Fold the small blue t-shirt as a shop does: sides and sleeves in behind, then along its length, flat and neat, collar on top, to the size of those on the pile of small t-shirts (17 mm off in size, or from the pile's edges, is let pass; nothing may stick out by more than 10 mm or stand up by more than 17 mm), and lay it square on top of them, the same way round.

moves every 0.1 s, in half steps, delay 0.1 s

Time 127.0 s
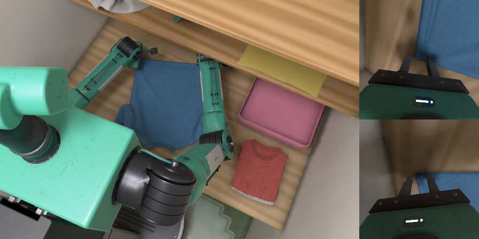C568 R529812436505594534487534407040e528749325 L452811447505594534487534407040e389763358

R503496521 L501498522
R500496520 L503496521
R503496521 L502498519
R502498519 L501498517
R501498517 L501498517
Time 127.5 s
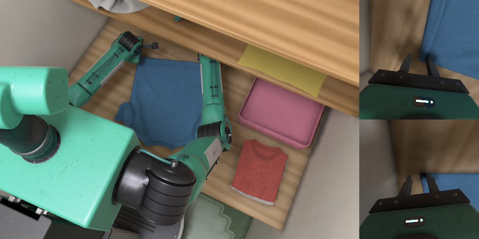C568 R530812442505594534487534407040e527746332 L453811453504594534487534407040e391761363

R500498513 L504498514
R498498510 L504498509
hold
hold
L500498500
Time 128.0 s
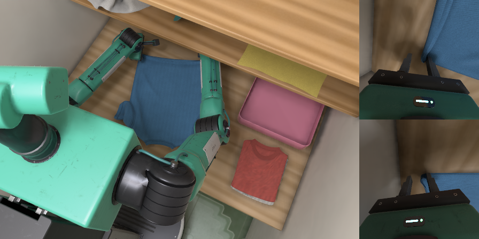C568 R530812446505594534487534407040e526744335 L454811456505594534487534407040e392760365

hold
R499496498
R498492501 L500494500
R499488503501500502500 L503490501500502500500
R497486504 L504486503
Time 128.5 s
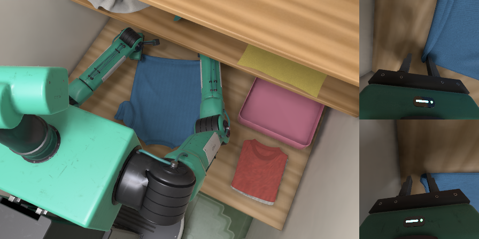C568 R530812446505594534487534407040e526744335 L454810457505594534487534407040e393759365

R499486503 L502486504
R497486504 L502486504
R497486504 L504486503
R496490502
hold
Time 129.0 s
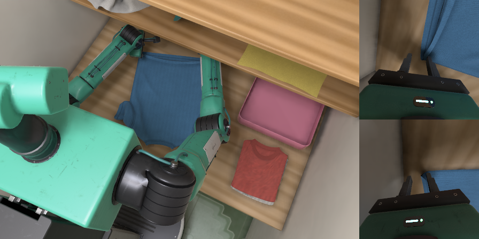C568 R530809447505594534486534407040e526743336 L455808458505594534486534407040e393759366

hold
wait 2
R498492496502500499500 L499490498504500498500
R497486495505500497500 L499484498506500499500
R498482490506500499500 L497480495506500499500
R498480486506500499500 L498478490506500499500
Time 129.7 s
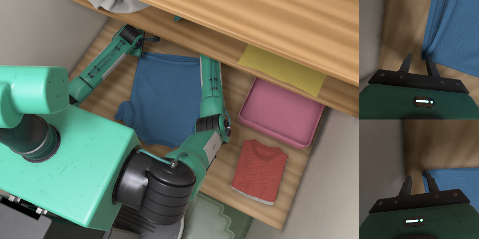C568 R529807447506593536487537408040e527745333 L455805458505593537486537408040e392759365

R497476479506500499500 L496478486506500499500
R495478471506500499500 L495476485506500499500
R496478460506500499500 L493476477506500499500
R492478451506500499500 L493476470505498497500
R492478442506500499500 L492476464505498497500
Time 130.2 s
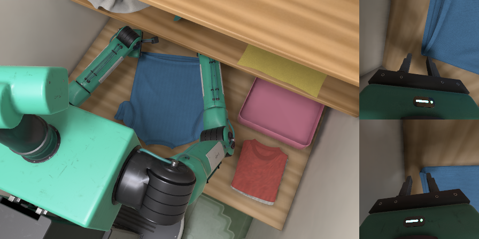C568 R529801439506591542487542410040e531750321 L454799454506591542487542410040e388762360

R493478433506498499512 L488476457506500499511
R491478425 L487476453
R489478417502500499512 L486478447502500499512
R489478410 L484478443e486512460
R490478408500500500512e513514423 L483476441500500500511
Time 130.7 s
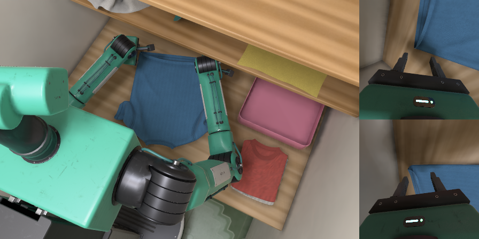C568 R527795420507589545488546412063e537756300 L451793441507589545488546412064e383766350

R490474409 L485474441
R490472412498500501511 L484474443500500500512
R489470415 L485472445
R489468421500500500512 L486472447501500502512
R491466429 L487468453
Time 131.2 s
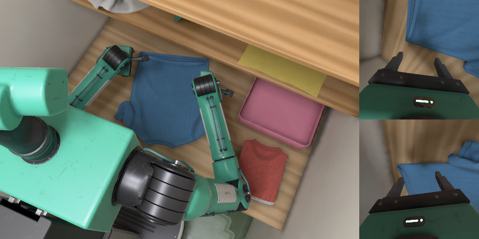C568 R524788396507589545487546412096e542757280 L447786425507589546488546412096e378768340

R493464439498500501512e510494455 L488466459498500501511
R493462448e509494467 L487466464
R493462457e510494475 L490466469
R495462467 L493466475
R495464476 L495468480
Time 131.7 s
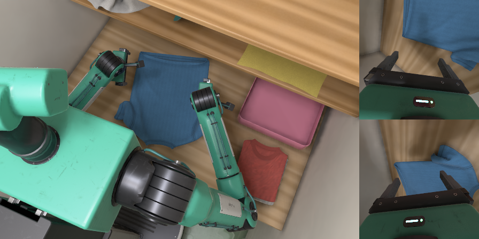C568 R523778381506589545487545412110e545755270 L444777415507589545487546412110e376769337

R496468482 L495470485
R497474488 L495474489
R497484493
hold
L497498499
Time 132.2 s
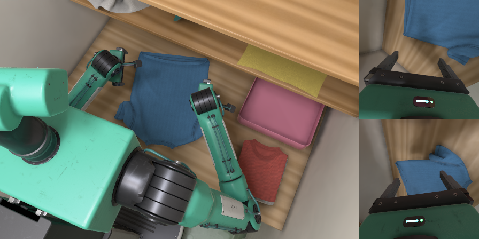C568 R523771378506589545487545412110e547754270 L444771413507589545487545412110e377769337

hold
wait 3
R498498501 L498498501
hold
L497500499
R497498499
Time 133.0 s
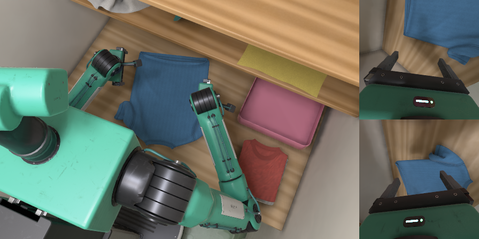C568 R523771378506589545487545412110e547754270 L444771413506589545487545412110e377769337

hold
L497498499 B500501496
B500504486
B500509471
B500514457
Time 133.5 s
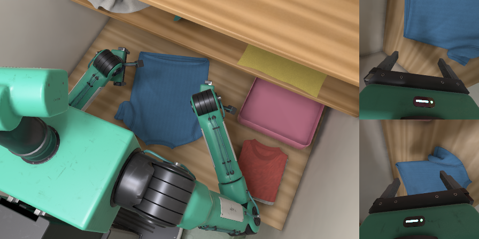C568 R525771374508589545483545412110e544754266 L448771413508589545483545413110e378769340

B500517445
B501520437
B501522431
B501522429
B500521430
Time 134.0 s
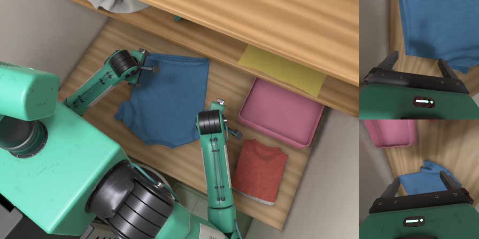C568 R534771354519589541463545419110e527754244 L468771410519589541463545419110e383769356

B500520436
B500517444
B501514456
B500510470
B500505485
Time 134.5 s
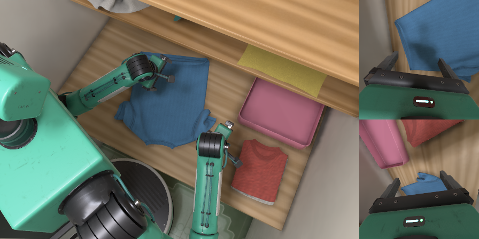C568 R538771337526589537448545427110e510754230 L484771404526589537448545428110e390769367

hold
hold
hold
hold
hold
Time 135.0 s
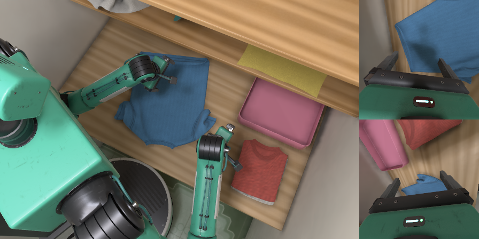C568 R538771336526589537448545428110e510754229 L485771403527589537448545428110e390769367

Re510494498
Re539474488
Re564454481
Re572444479
R497498499e569442483
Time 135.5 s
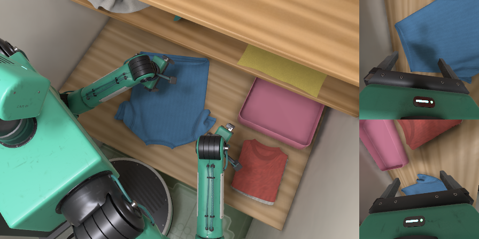C568 R538771336527589537448546428110e521746226 L484771404527589537448545428110e390769367

Re565440487
Re561440493
R497498499e556444496
R497500499e535464499
hold
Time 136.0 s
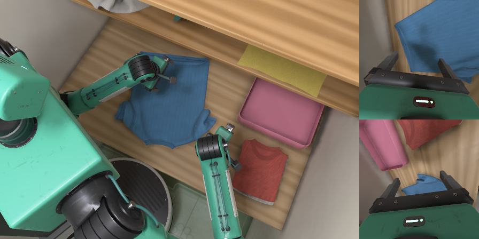C568 R538771336527589537448546428110e536732224 L484772404527589537448545428110e390769367

hold
hold
R484500503498510505500 L498508501500496500493
R471506505498518510500 L497520504498492501485
R462510509496522511500 L496526506496490502500
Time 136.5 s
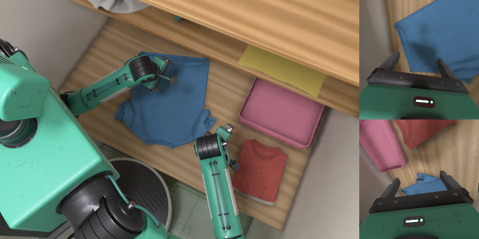C568 R535772337526590535441543431110e534734226 L485774404525589537450545426095e390769366

R454512511495522509500 L497530508498490501493
R449514513497522508500 L499532512498490501500
R444516513498522510500 L501534515497490499492
R442518514496522511500 L500532520497490499500
R439522516496522511500 L500534524498490501493
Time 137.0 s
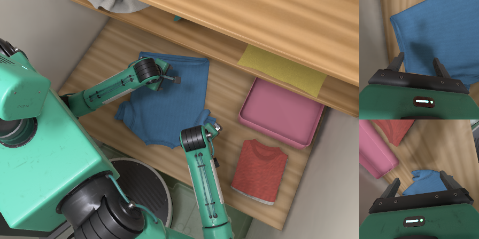C568 R522777340524594526424535444110e527745236 L485783408521590537457543421080e390769365

R437524516498522510500 L502534532498490501500
R439524516498522510500 L504532536498490501492
R439526516495520509500 L503530539496490502500
R439530516495520509500 L503528543496490502493
R441530517498522510500 L504526547497490499500
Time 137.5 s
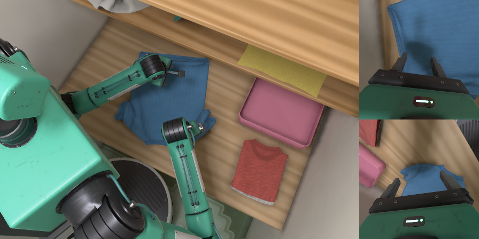C568 R507783344520596519413527458110e518753244 L486791417516592537463540416058e392769367

R443532516498522510500 L504524547499490498492
R447534514496522511500 L502522547498490501500
R451534512496522511500 L505522548498490501500
R454534511498522510500 L505522548498490501500
R456536510498522510500 L505518544498490501500
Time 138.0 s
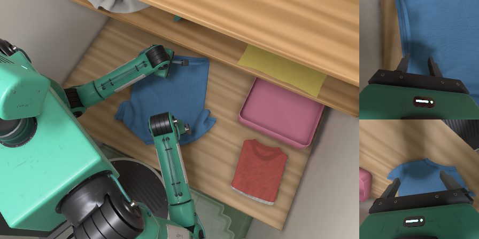C568 R491794348513598512403516479110e502762253 L488799432512593536472538412050e398767373

R460536510498522510500 L504518540498490501500
R465534510498520510500 L504518536498490501500
R470534507496520511500 L504518531498490501500
R472534507496522511500 L504516527498490501500
R477532507498522510500 L501518522498490501500
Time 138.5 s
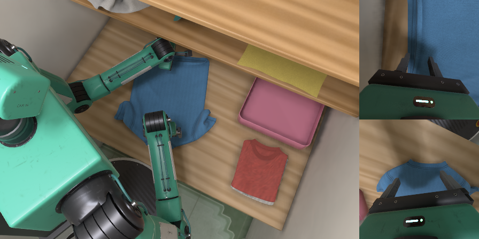C568 R482804351506600507400506499110e491766256 L489804441507593535481535409050e403765378

R480530505498522510500 L501516517498492501500
R482526504499518507500 L501514513498492501500
R486524502498514505500 L502512510500494500500
R490520502 L503512505500496500500
R492514502 L502510504
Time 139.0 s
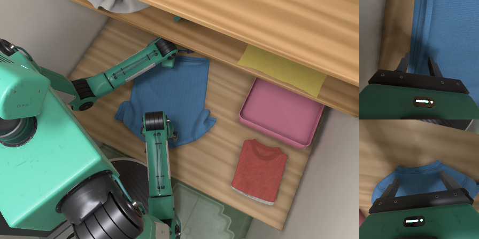C568 R478811352500600505401500514110e485768257 L489808445505594534486534407050e406764379

R496508500
hold
hold
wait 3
R503498496
L500498496
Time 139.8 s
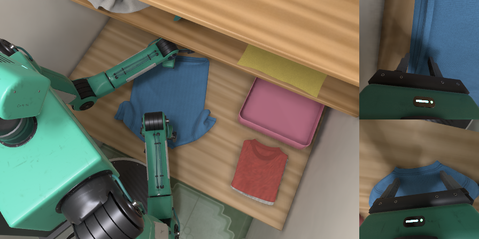C568 R478812352500600505401500514110e484768257 L490810446505594534487534407050e407764379

hold
hold
hold
R497500499 L498498501
R497502499 L498500501
R499504498 L500502500
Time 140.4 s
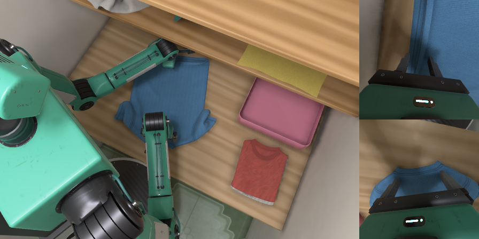C568 R478813352500600505401500514110e484768257 L490810445505594534487534407050e407764379

R499504498 L500502500
hold
R499502498 L497502499
R499504498 L497502499
R499504498 L500502500
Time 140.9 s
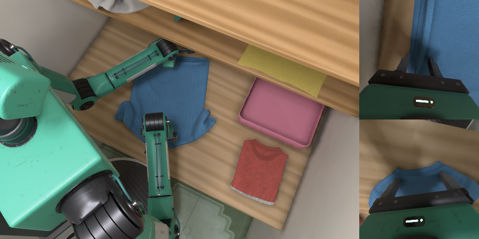C568 R478814352500600505401500514110e484768257 L490811446505594534487534407050e407764379

R499502498 L500502500
R500502500
R500504500 L497502499
hold
R499504498
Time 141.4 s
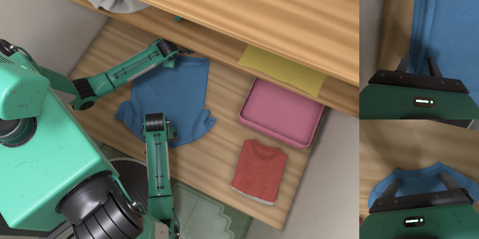C568 R478815352501600505401500514110e484768257 L490811446505594534487534407050e407764380

hold
hold
L500500500
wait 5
R497504495
R498504490
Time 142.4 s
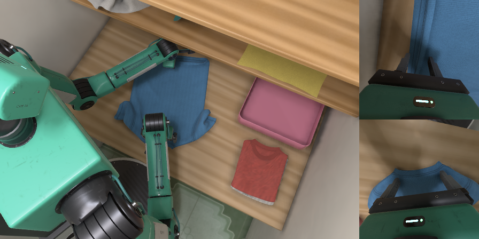C568 R478815352501600505401500514110e484768257 L490811446505594534487534407050e408764380

R498504486
R496504482
R495506480
R497506479
R497506479
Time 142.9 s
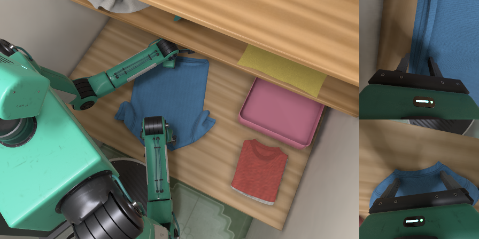C568 R477815349501600505401500514110e484768253 L490811446505594533487534407050e407764380

R497506479
R497506479
R497506484
R498506486
hold
